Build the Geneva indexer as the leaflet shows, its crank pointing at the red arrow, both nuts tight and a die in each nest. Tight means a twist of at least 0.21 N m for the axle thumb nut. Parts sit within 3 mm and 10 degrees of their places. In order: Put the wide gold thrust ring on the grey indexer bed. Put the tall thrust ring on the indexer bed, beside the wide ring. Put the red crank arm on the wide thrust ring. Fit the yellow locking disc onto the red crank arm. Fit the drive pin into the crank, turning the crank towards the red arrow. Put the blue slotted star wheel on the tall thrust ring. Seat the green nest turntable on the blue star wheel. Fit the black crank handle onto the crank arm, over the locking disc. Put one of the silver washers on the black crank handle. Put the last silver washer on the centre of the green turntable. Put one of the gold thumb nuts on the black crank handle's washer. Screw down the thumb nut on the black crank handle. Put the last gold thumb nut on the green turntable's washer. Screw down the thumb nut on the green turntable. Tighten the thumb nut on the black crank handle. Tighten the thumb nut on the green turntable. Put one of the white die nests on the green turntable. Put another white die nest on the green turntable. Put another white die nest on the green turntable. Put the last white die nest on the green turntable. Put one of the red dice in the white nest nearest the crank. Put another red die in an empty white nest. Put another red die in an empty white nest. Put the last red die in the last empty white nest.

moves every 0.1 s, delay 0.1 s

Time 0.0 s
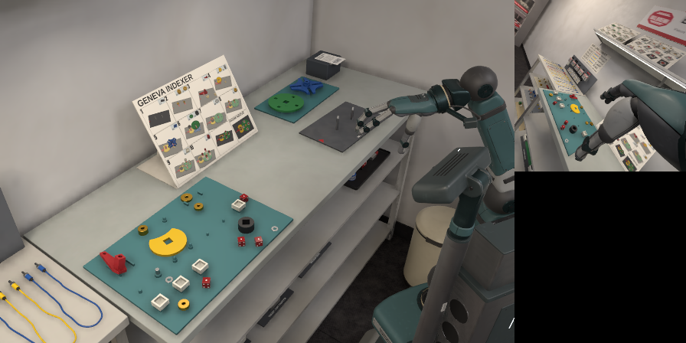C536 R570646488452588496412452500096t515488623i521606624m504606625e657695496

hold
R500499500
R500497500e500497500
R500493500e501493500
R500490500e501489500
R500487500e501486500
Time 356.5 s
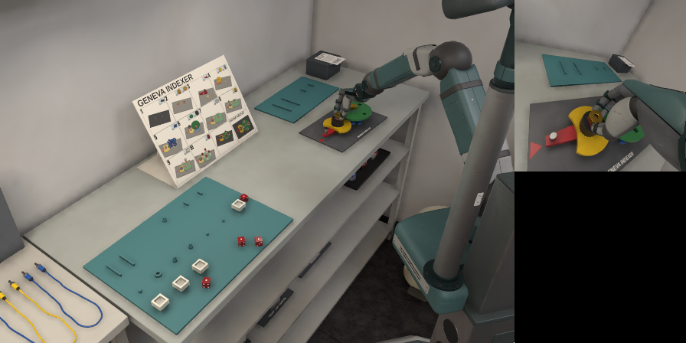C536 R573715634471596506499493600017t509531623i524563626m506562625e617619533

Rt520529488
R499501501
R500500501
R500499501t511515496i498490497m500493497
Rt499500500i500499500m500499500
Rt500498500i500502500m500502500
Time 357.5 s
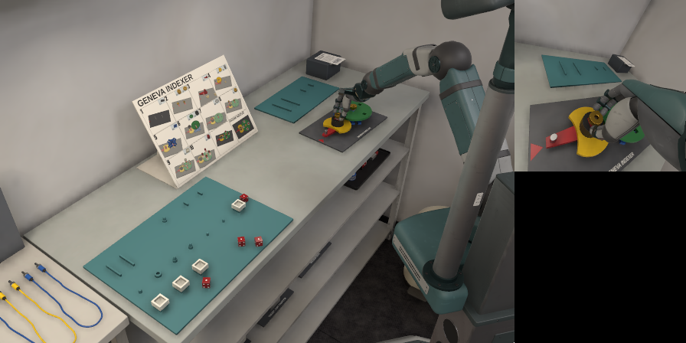C536 R573714634471595506499493600031t510524624i524571626m506569625e617619533

Rt504498500
hold
Rt501501500
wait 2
R499500500500497497500
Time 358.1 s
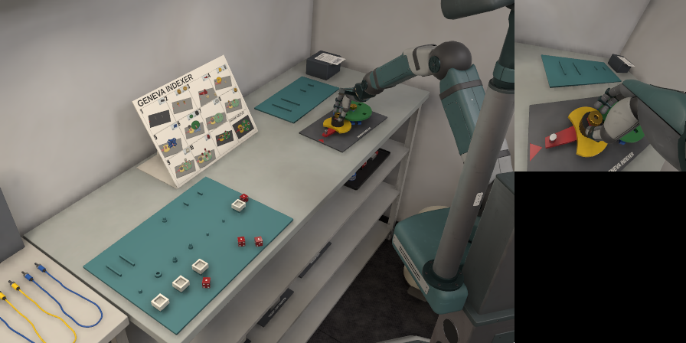C536 R573714634471595506500493600038t515521624i524573625m506573625e618619533

R499500500501493494500
R498500500501490491500
R498499500501488489500
R498499500502486488500
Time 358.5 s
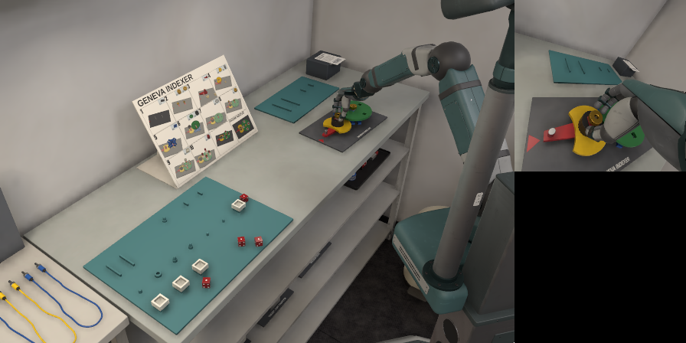C536 R573715634480598504488493599038t515521624i524573625m506573625e617620533

R498499500503486489500
R497499500503486489500
R497500499503486489500
R498500499504486489500
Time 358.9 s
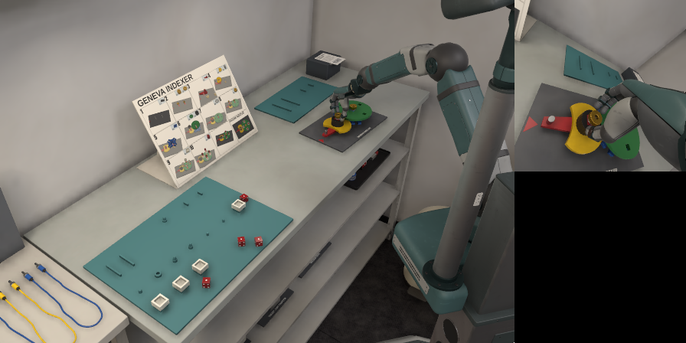C536 R573714634496600506467493594038t515521624i524573625m506573625e616621534

R498500499505486490500
R498500499506486490500
R499500499506486490500
R499500499505489492500
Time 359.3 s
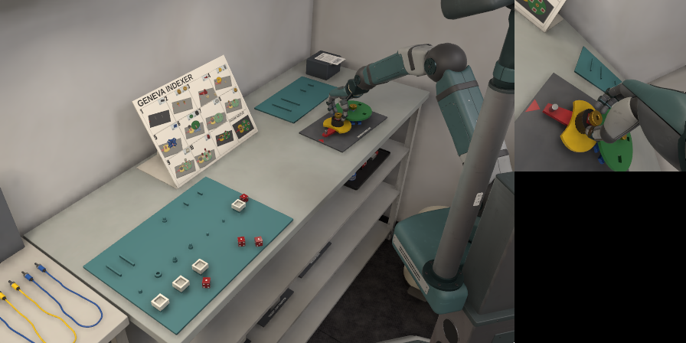C536 R572714634509599514447493584038t515521624i524573625m506573625e615621534

R499500499504492494500
R499500499503495497500
R499500499501497498500
hold
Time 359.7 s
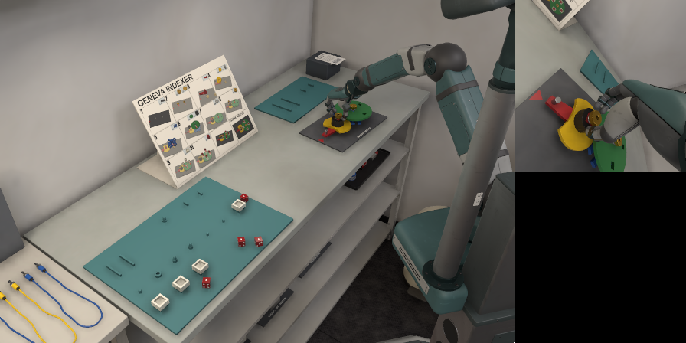C536 R572714634515597520437493578038t515521624i524573625m506573625e615620533

R500500500
hold
Rt500511500i500489500m500489500
hold
Rt500511500i500489500m500489500
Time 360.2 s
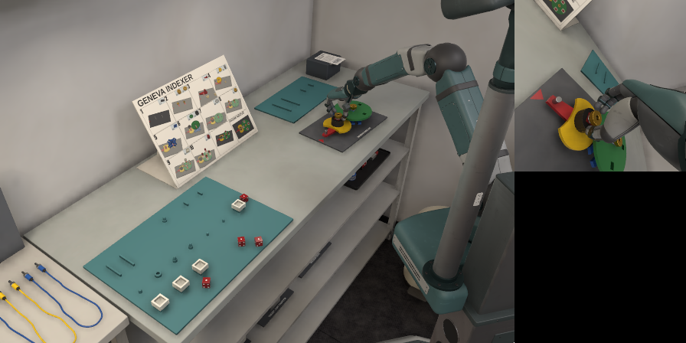C536 R572714634515597520437494577033t515523624i524571625m506571625e615620533

Rt500501500i499501500m500501500
Rt501512496i499497498m500497497
Rt502524491i498491496m500492495
Rt503529488i498487495m500488494
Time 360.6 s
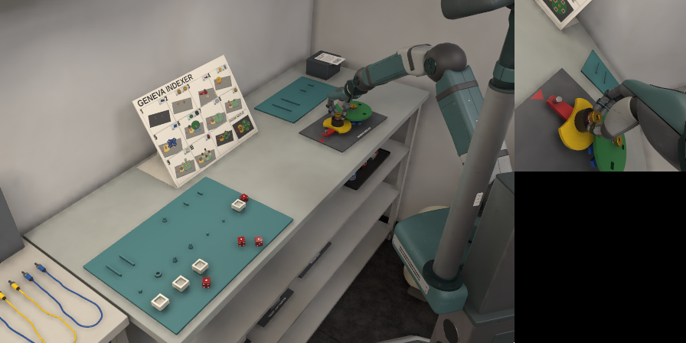C536 R572715634515597520437494577021t515528624i524565625m506564624e615620533

R500499501501500500500t503527489i498488496
R500499501500502502500t503528489i498486496m499487495
R500499502497506504500
R500499502496507505500
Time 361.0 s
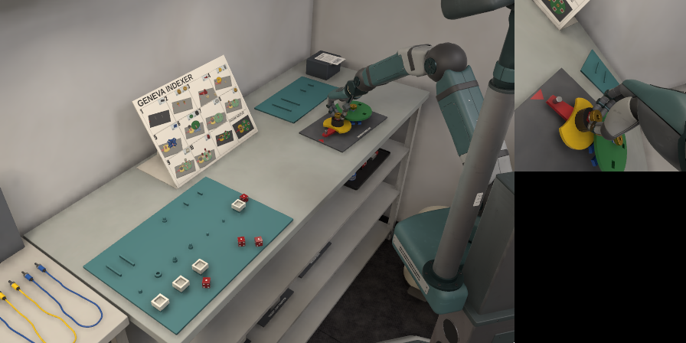C536 R572715634514597519439493579019t515530624i524564625m506563624e615620533

R500500502498505504500
R501500502498505504500
R501500502497507505500
R501500502497508506500
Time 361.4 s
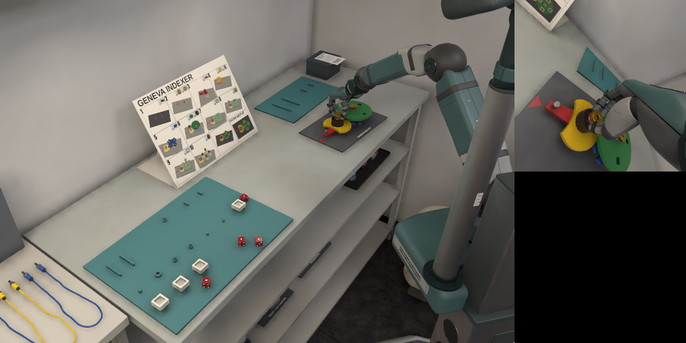C536 R572715634509599514446494584019t513529624i524563625m505563624e615621533

R501500502498506504500
R501501502498506504500
R502501502497508505500
R502501502497508506500t508529489
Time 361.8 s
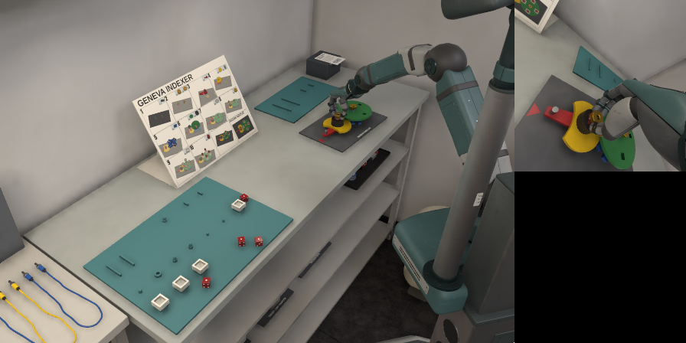C536 R572715634504600509455493589018t511530624i524562625m505563624e615621534

R502501502498506504500
R502501502499505504500
R502501502498508506500
R502501502498508506500t510529489
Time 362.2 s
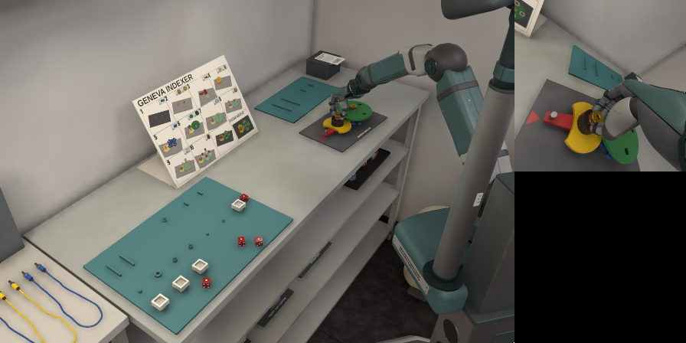C536 R572715634498600507463493593018t510530623i524562625m505563624e616621534

R502501502498506504500
R503501502498506504500t512529489
R503501502498508506500
R503501502499508507500
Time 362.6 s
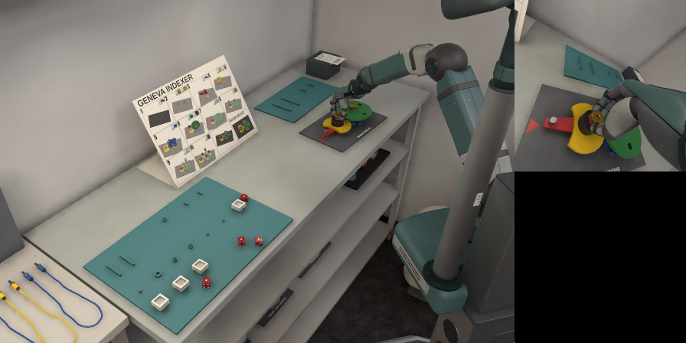C536 R572715634491600504472494596018t510530623i525562625m505564624e616621534

R503501502499506505500t514529489
R502501502499506505500
R502501501499508507500t515528489i497486495
R502501501499508507500
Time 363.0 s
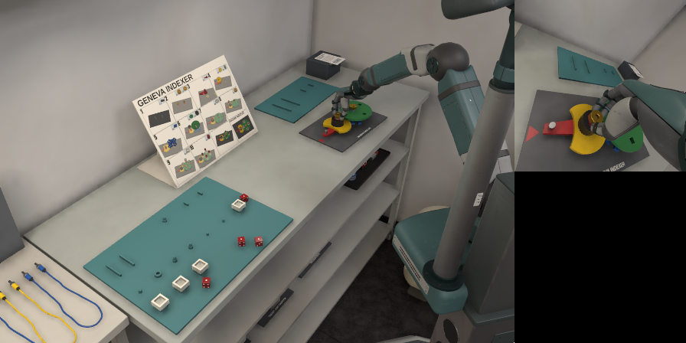C536 R573715634484599504482493598017t510530623i525563625m505562624e616620534

R501501501499506505500
R500501501499506505500
R500502501500508507500t516528489i496485494
R501502501500508507500
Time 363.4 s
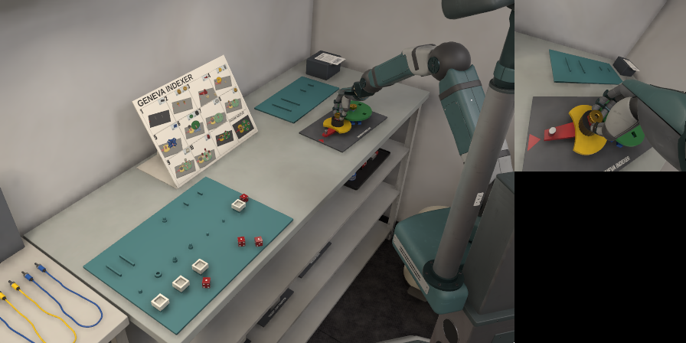C536 R573715634477597504492494599017t510531623i525563625m505562624e617620533

R500501501500506505500
R500502501500504503500t518528488m500489496
R500502501500502502500
hold
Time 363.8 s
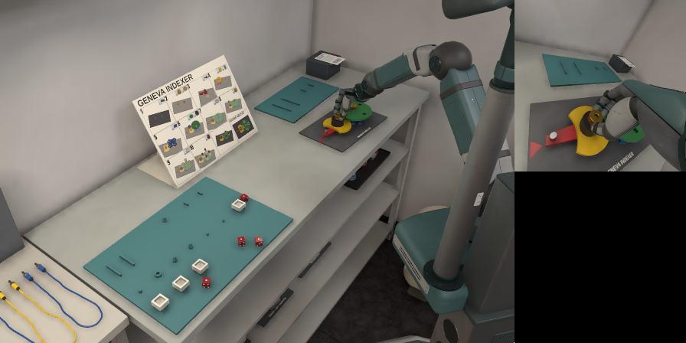C536 R573715634471596506499493600017t509531623i524564625m505562624e617619533

hold
R499500501t519528488i497483493m500488495
R499499501t514521493i497487495m500491496
Rt506507499i499496499m500497499
Rt500499500i500501500m500501500
R500499501t501497500i500503500m500503500
Rt502495500i500505500m500504500
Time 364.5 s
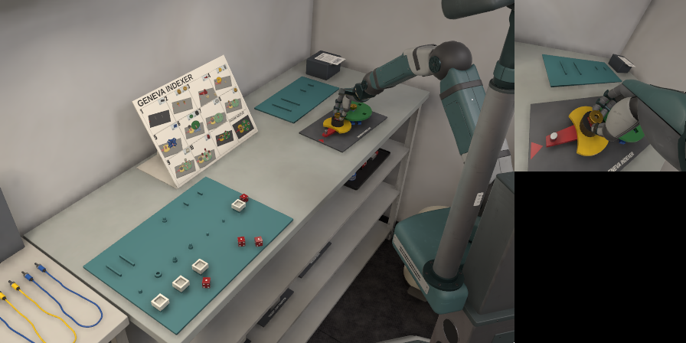C536 R573715634471595506499493600019t508530623i524565625m506564625e617619533

Rt505491501i500509500m500509500
Rt507491501i500506500
Rt505495501m501505501
Rt503499501
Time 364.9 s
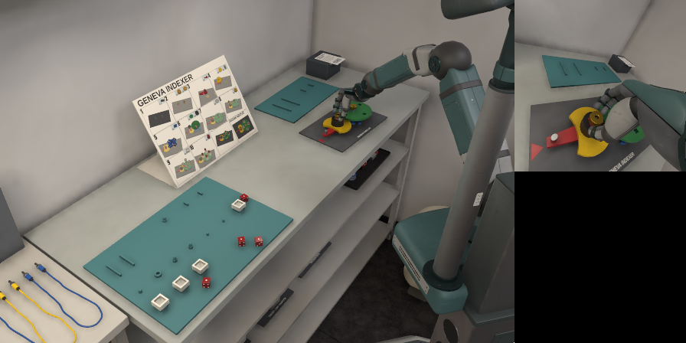C536 R573714634471595506499493600036t512521624i524573625m506572625e617619533

hold
hold
R500490500t500499500i500501500m500501500
R500481500
R501481500
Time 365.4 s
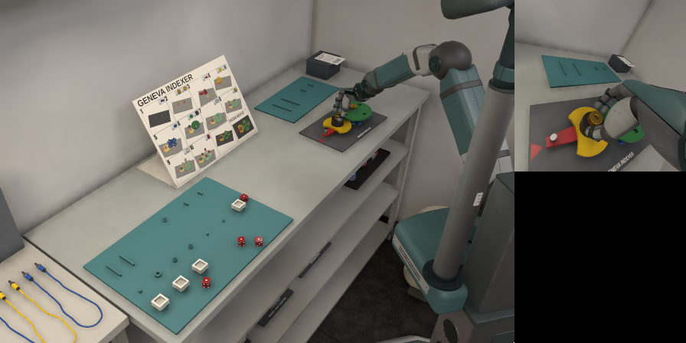C536 R573713634471595506500493600038t515520625i524573625m507573626e618619532

R501488500
hold
hold
hold
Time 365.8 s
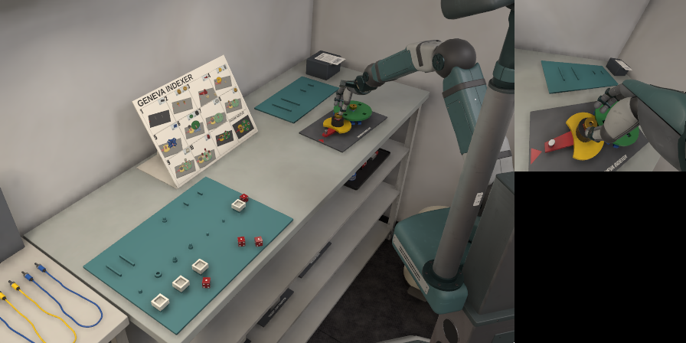C536 R573708634471595506500493600040t515519625i524574625m507574626e618617530

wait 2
R502499503501498497500
R505498507502495494500
R508498511503492491500
R510498513503490489500
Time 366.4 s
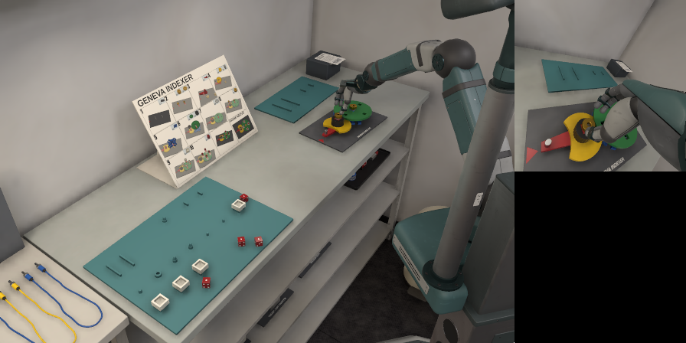C536 R574707636474596507496492600040t515519625i524574625m507574626e619617531

R511498514504489488500
R511498514504489488500
R511498514504489488500
R511498514503489488500
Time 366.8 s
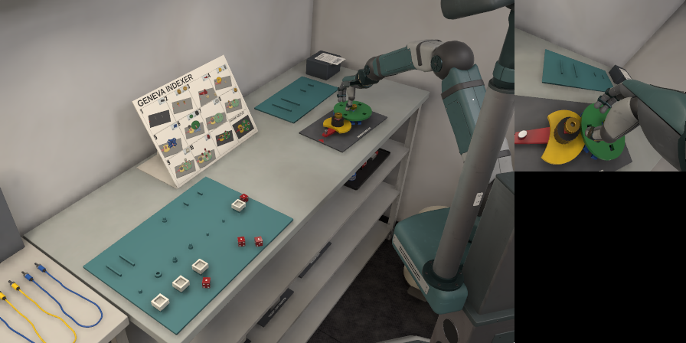C536 R579706641489599509479489597040t515519625i524574625m507574626e619620534

R511498514503489488500
R511499514504489489500
R511501514504489489500
R511503513503489489500
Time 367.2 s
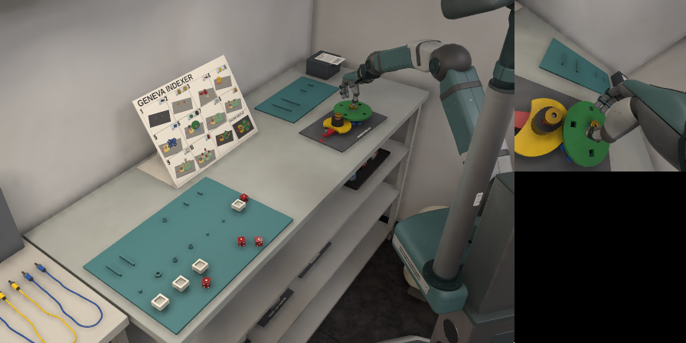C536 R584706648505599513461490592040t515519625i524574625m507574626e620623537

R509508511502491491500
R507510508502493493500
R504510504
R502507501
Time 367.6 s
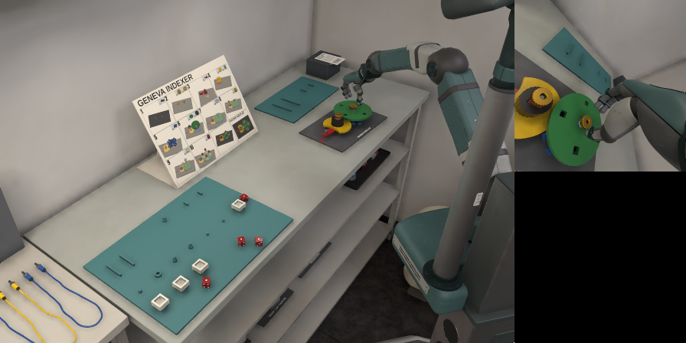C536 R588709652516597518448493585040t515519625i524574625m507574626e620627541

R500504500500499499500
R500502500
R500501500500500500500
hold
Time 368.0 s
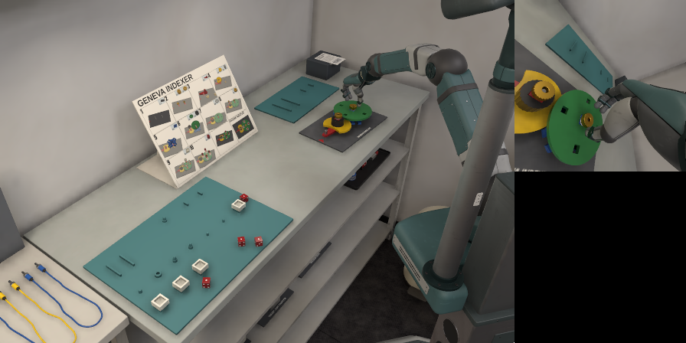C536 R589711653518597518446494584040t515519625i524574625m507574626e620628542

hold
R500508500t501502500i500499500m500499500
R500515499
R500514499
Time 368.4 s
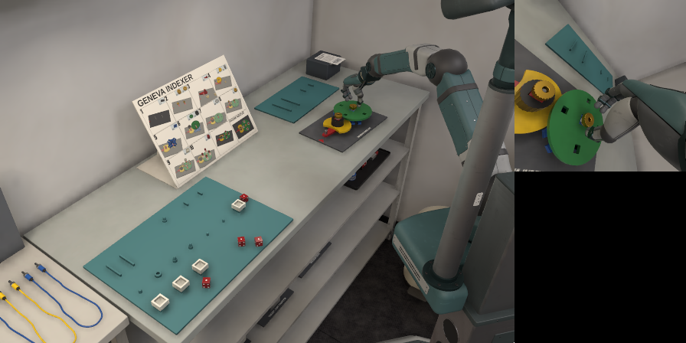C536 R589712653518597518447494584040t515519625i524574625m507574626e620628542

R500508499
R500503500
hold
hold
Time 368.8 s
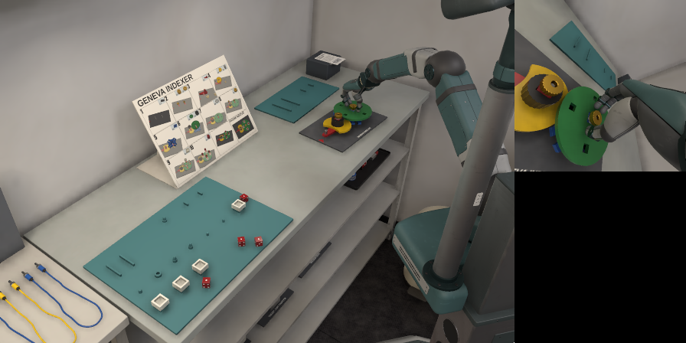C536 R589716652517597518447494584037t515521625i524573625m507573626e620629543

Rt500506500i500494500m500493500
Rt500512500i500488500m500487500
Rt500512500i500488500m500487500
Rt500503499i499498500m500498499
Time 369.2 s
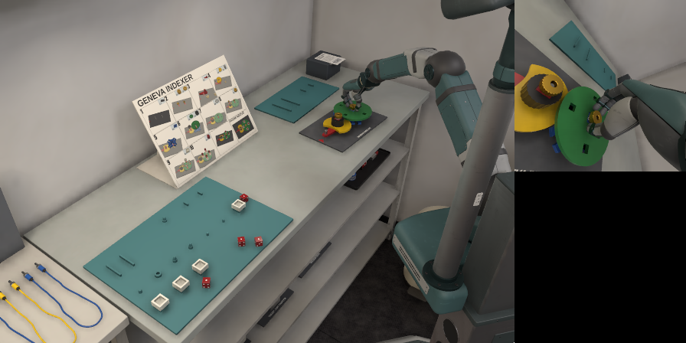C536 R589716653518597518447494584023t515527625i524565626m507565626e620630543

Rt501514495i498496498m499495496
Rt502525490i498491496m499490494
R500500500500501501500t503530488i498487495m499487494
R500500501499504503500t503528489
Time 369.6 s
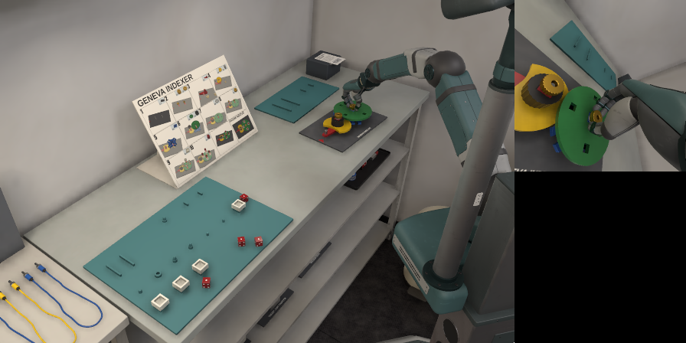C536 R589716652517597518447494584020t515530624i524564625m506564625e620630543

R501500501497507505500t504529489i498486496m499486494
R501500501497507505500
R501500501498505504500
R501500501498506504500
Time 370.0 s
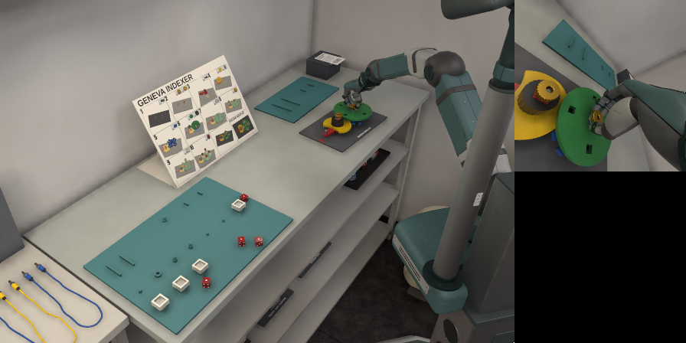C536 R589716652513598514454494589019t513530624i524563625m505564625e620630543

R502501502497508506500
R502501502498507505500
R502501501499505504500
R502501501498506505500t509530488
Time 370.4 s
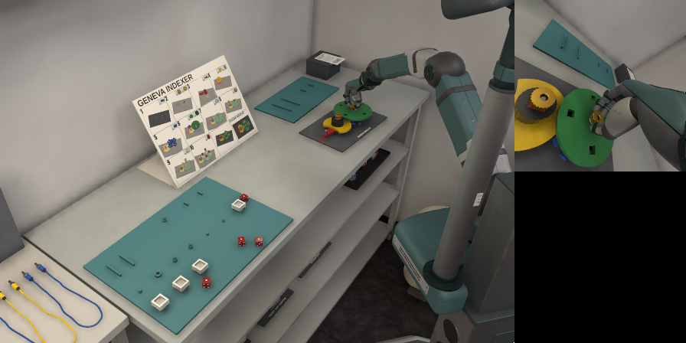C536 R589716652507599510463493593019t511530624i524562625m505564625e620630544

R502502501498508506500
R502502501498507505500
R502502501499505504500
R503502501499507505500
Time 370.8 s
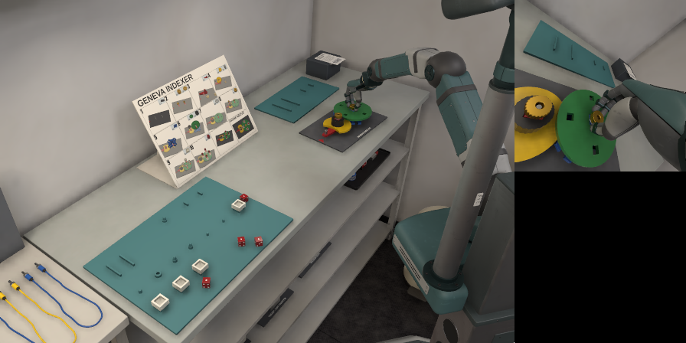C536 R589716652501600507472493596019t510530624i524562625m505564625e620630544

R503502501498508506500t512530488i497488495
R503502501498507505500
R502502501499506504500
R502502501499507505500
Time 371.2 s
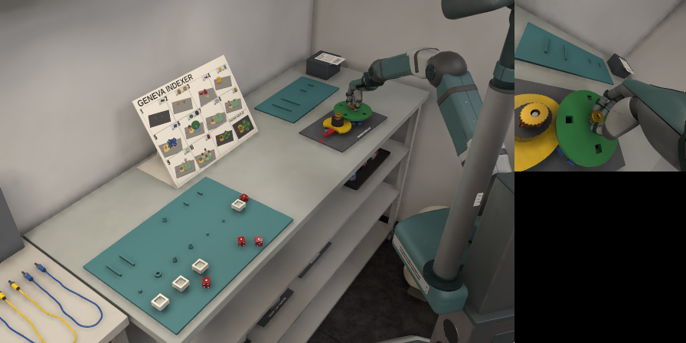C536 R589717652494600505481494598018t510531623i525563625m505564624e621630544

R502502501499508507500t513529489i497485495
R501502501499507506500
R501502501500505504500
R501502501500506505500t515529488i497485494
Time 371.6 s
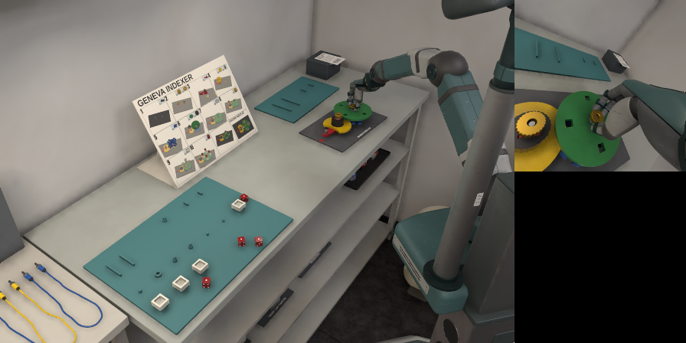C536 R589717652487599505491494599018t510531623i525563625m505563624e622630544

R501502501500508507500
R501502501500507506500
R502501500500505505500
R503502500500507506500
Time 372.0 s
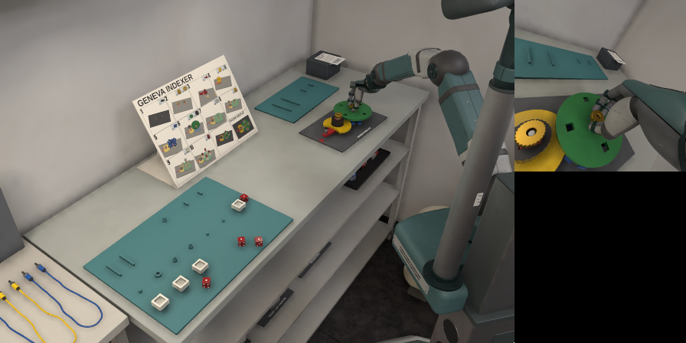C536 R589717652480598507500493600018t514530624i525562625m505564624e622629543

R503502500500509508500
R503502501500507506500
R502501501500504504500
R502502501500503502500
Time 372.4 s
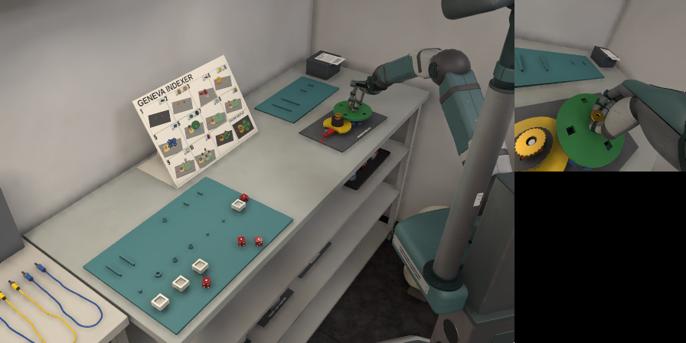C536 R589717652473596509509493599018t513530624i525563625m505564624e622628543

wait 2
R502500501
R502499501t510522492i497488496m500489496
R502498501t503508498i499496499m500496499
Rt500499500i500501500m500501500
Rt500497500i500503500m500503500
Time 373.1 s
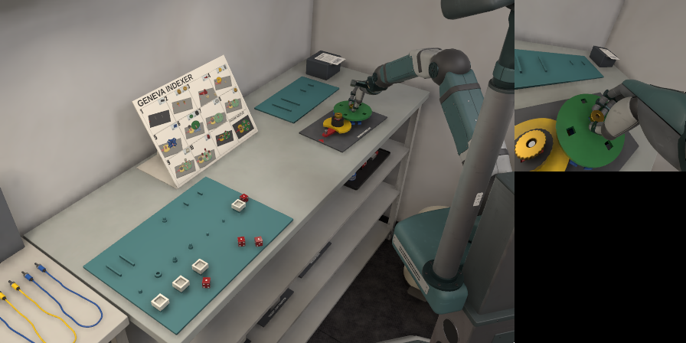C536 R589717652472596509511493599019t513530624i525563625m505565625e622628543

Rt501496500i500505500m500505500
Rt502492500i500509500m500508500
Rt502492500i499507500m501505500
Rt502496500i499504500
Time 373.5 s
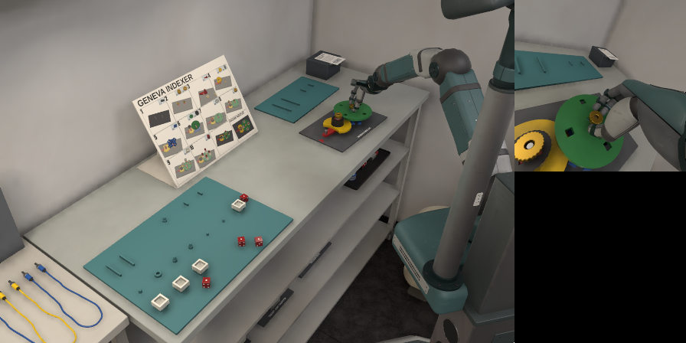C536 R590716653472595510511493599030t513525624i525569625m505570625e623628543

hold
hold
hold
R499500500500497497500
R499500500500494494500
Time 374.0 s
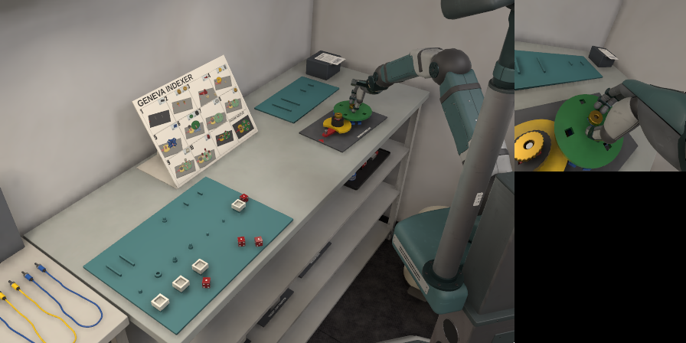C536 R590716653472596510511493599038t515520624i524573625m506573625e623628543

R498500500500490491500
R498499501500487489500
R498499501501486488500
R498499500501486488500
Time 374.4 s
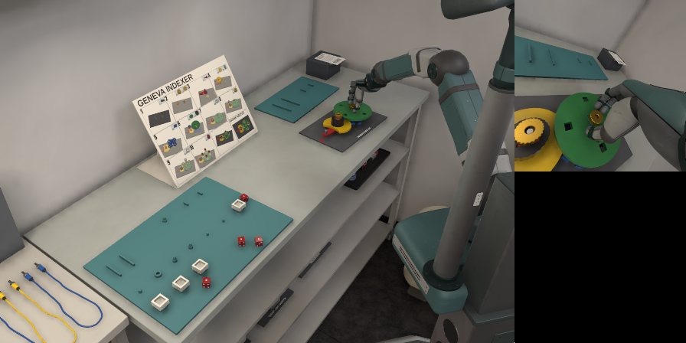C536 R590716653484599506494493600037t515520624i524573625m506573625e622629543

R497500499501486489500
R497500500502486489500
R498500500503486489500
R499500499504486489500
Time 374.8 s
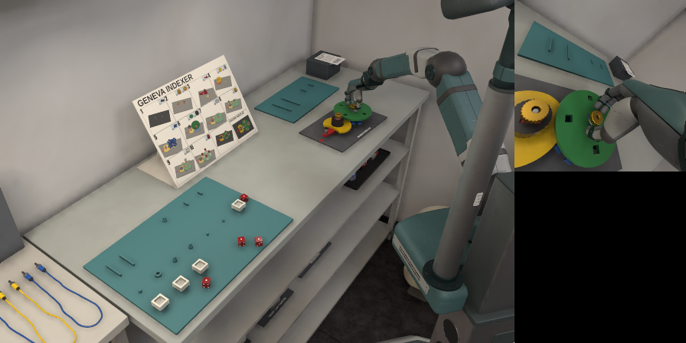C536 R589716653500600507473493596037t515520624i524573625m506573625e621630544

R498500499505486489500
R498500499505486490500
R498500499504489491500
R499500499503492494500
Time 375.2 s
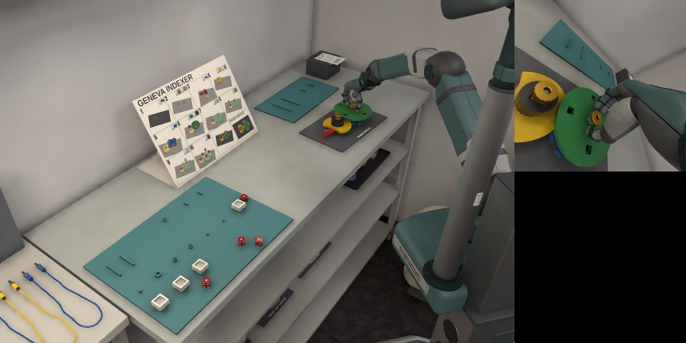C536 R589716653513598515453493588037t515520624i524573625m506573625e620630543

R499500499502495496500
R499500499501497498500
R500500500
hold
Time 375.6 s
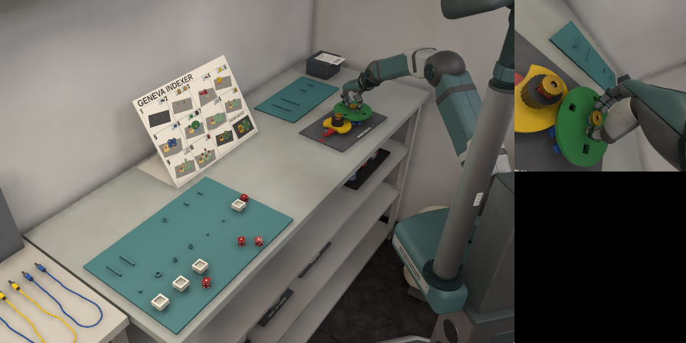C536 R589716652517597519447493584037t515520624i524573625m506573625e620629543

Rt500505500i500495500m500495500
Rt500511500i500489500m500489500
Ri500489500m500489500
Rt500510500i499490500m500490500
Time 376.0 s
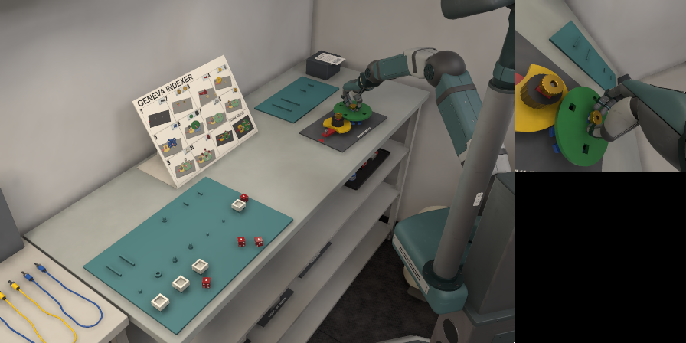C536 R589716653517597519447493584024t515527624i524566625m506566625e620629543

Rt500499500i499500500m500500499
Rt501511497i498495498m500496497
Rt502523492i498490496m499490495
Rt503530488i498485495m499486494
Ri498486495
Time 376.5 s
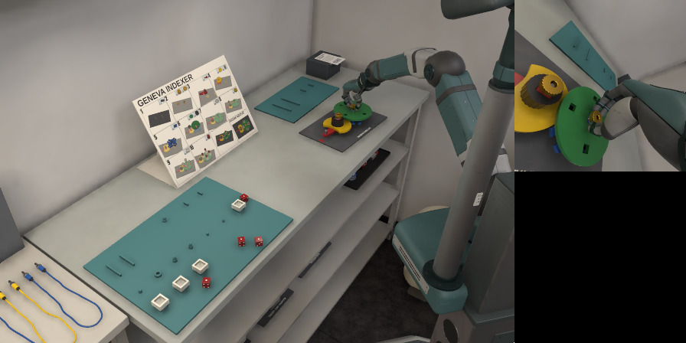C536 R589716652517597518447493584020t515529624i524563625m506564625e620629543

R500500501498504503500t504529489i497484495m500485494
R501500501497507505500
R501500501497507505500
R501501501498505504500
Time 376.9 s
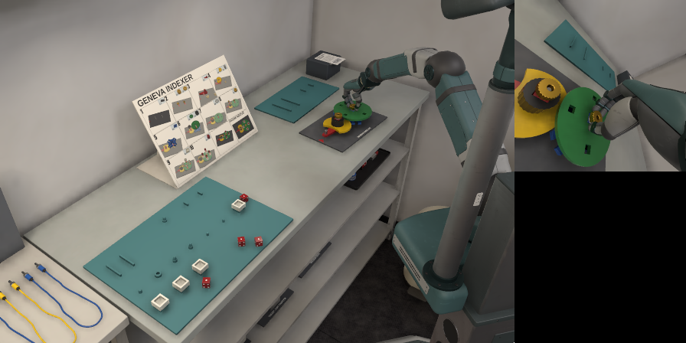C536 R589716653514598515452493588019t514529624i524563626m507563625e620630543

R502501501498506504500
R502501501498508506500
R502502501498507505500
R502502501498505504500t508530488
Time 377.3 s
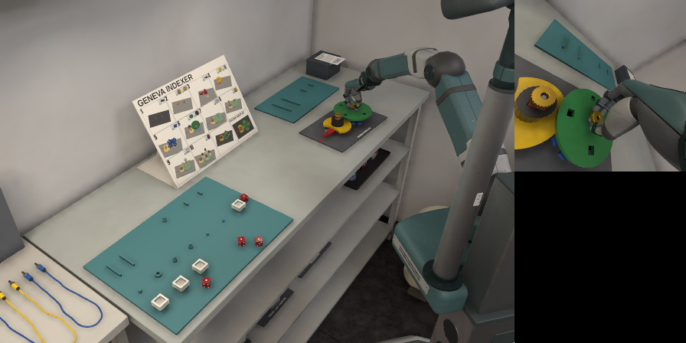C536 R589716653508599511461493592019t511529624i524562625m507564625e620630544

R502502501498506504500
R503502501498508506500
R503502501498507505500
R503503501498505504500t511530488
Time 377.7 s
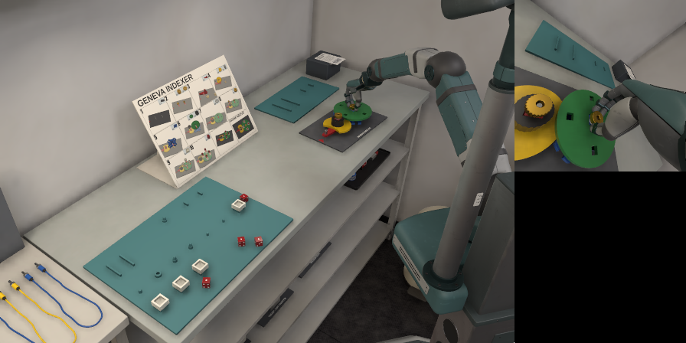C536 R589716653502600508470493595019t510529624i524562625m507564625e620630544

R503503501498507505500
R503503501498509506500
R503503500499507505500t513530488i498486495m498484493
R503502500499505504500
